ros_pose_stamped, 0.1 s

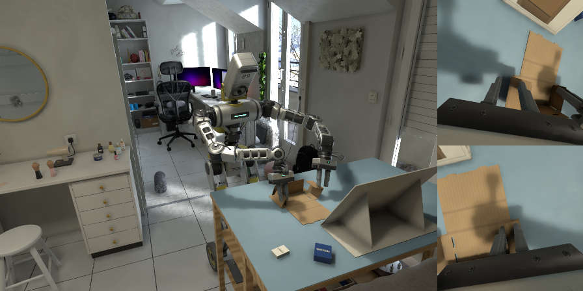R 572 -22 40, 35 -7 -93, -7 -100 5, 16. L 586 191 64, 32 -33 -89, -7 -94 33, 36. Base. Camera 1468 -689 724, -87 35 -35, 39 92 -6
right_pose: {position: {x: 0.5716, y: -0.0224, z: 0.0401}, orientation: {x: 0.983, y: -0.031, z: 0.179, w: 0.030}}
right_gripper: {position: 0.0163}
left_pose: {position: {x: 0.5865, y: 0.1908, z: 0.0641}, orientation: {x: 0.971, y: -0.005, z: 0.166, w: 0.171}}
left_gripper: {position: 0.0355}
base: {forward: 0.0000, left: 0.0000, turn_left: 0.000}

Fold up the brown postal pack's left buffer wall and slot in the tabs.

right_pose: {position: {x: 0.5716, y: -0.0217, z: 0.0312}, orientation: {x: 0.984, y: -0.033, z: 0.175, w: 0.025}}
right_gripper: {position: 0.0003}
left_pose: {position: {x: 0.5854, y: 0.1667, z: 0.0591}, orientation: {x: 0.972, y: -0.005, z: 0.166, w: 0.166}}
left_gripper: {position: 0.0358}
base: {forward: 0.0001, left: 0.0001, turn_left: 0.000}
